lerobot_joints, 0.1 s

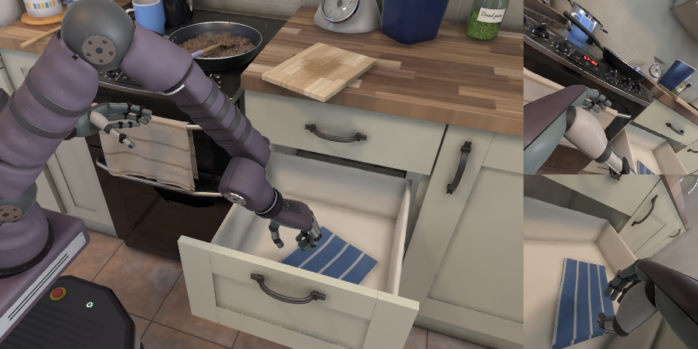R joints 39 19 -18 112 40 -6 -43, 340 -655 646, 2 -1 -100, 56 -83 2, 30, tips 15 19 140, 21 64 141, 4 64 141, -13 65 136, -28 68 121. L joints -84 46 -23 135 31 -54 74, 414 -236 823, 25 -91 -33, -96 -27 -1, 114, tips 15 24 137, 21 -109 141, 4 -109 140, -13 -110 136, -28 -111 118. Torso joints 329. Camera -300 -817 1391, 72 26 -64, 34 -94 0
{"right_j1.pos": 38.9, "right_j2.pos": 19.2, "right_j3.pos": -17.6, "right_j4.pos": 111.6, "right_j5.pos": 40.4, "right_j6.pos": -6.2, "right_j7.pos": -42.9, "right_grip.pos": 26, "right_thumb_x.pos": 15.0, "right_thumb_y.pos": 19.1, "right_thumb_z.pos": 139.6, "right_index_x.pos": 21.1, "right_index_y.pos": 64.3, "right_index_z.pos": 140.6, "right_middle_x.pos": 4.4, "right_middle_y.pos": 64.4, "right_middle_z.pos": 140.6, "right_ring_x.pos": -12.6, "right_ring_y.pos": 65.2, "right_ring_z.pos": 135.6, "right_little_x.pos": -28.0, "right_little_y.pos": 67.5, "right_little_z.pos": 120.8, "left_j1.pos": -83.9, "left_j2.pos": 46.3, "left_j3.pos": -23.0, "left_j4.pos": 134.7, "left_j5.pos": 30.5, "left_j6.pos": -53.7, "left_j7.pos": 74.3, "left_grip.pos": 100, "left_thumb_x.pos": 15.1, "left_thumb_y.pos": 24.4, "left_thumb_z.pos": 137.4, "left_index_x.pos": 21.0, "left_index_y.pos": -109.3, "left_index_z.pos": 140.6, "left_middle_x.pos": 4.0, "left_middle_y.pos": -109.4, "left_middle_z.pos": 140.5, "left_ring_x.pos": -12.5, "left_ring_y.pos": -110.0, "left_ring_z.pos": 135.9, "left_little_x.pos": -28.0, "left_little_y.pos": -111.1, "left_little_z.pos": 118.1, "t1.pos": 329.0}

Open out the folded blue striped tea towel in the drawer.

{"right_j1.pos": 32.9, "right_j2.pos": 27.0, "right_j3.pos": -22.5, "right_j4.pos": 112.0, "right_j5.pos": 50.9, "right_j6.pos": -15.1, "right_j7.pos": -38.1, "right_grip.pos": 26, "right_thumb_x.pos": 15.1, "right_thumb_y.pos": 19.3, "right_thumb_z.pos": 139.4, "right_index_x.pos": 20.6, "right_index_y.pos": 63.8, "right_index_z.pos": 140.8, "right_middle_x.pos": 4.3, "right_middle_y.pos": 63.7, "right_middle_z.pos": 140.5, "right_ring_x.pos": -12.6, "right_ring_y.pos": 65.3, "right_ring_z.pos": 135.5, "right_little_x.pos": -28.0, "right_little_y.pos": 67.6, "right_little_z.pos": 120.7, "left_j1.pos": -83.9, "left_j2.pos": 46.3, "left_j3.pos": -23.0, "left_j4.pos": 134.7, "left_j5.pos": 30.5, "left_j6.pos": -53.8, "left_j7.pos": 74.4, "left_grip.pos": 100, "left_thumb_x.pos": 15.1, "left_thumb_y.pos": 24.4, "left_thumb_z.pos": 137.4, "left_index_x.pos": 21.1, "left_index_y.pos": -109.3, "left_index_z.pos": 140.6, "left_middle_x.pos": 4.0, "left_middle_y.pos": -109.3, "left_middle_z.pos": 140.5, "left_ring_x.pos": -12.5, "left_ring_y.pos": -110.0, "left_ring_z.pos": 135.9, "left_little_x.pos": -28.0, "left_little_y.pos": -111.1, "left_little_z.pos": 118.1, "t1.pos": 329.1}
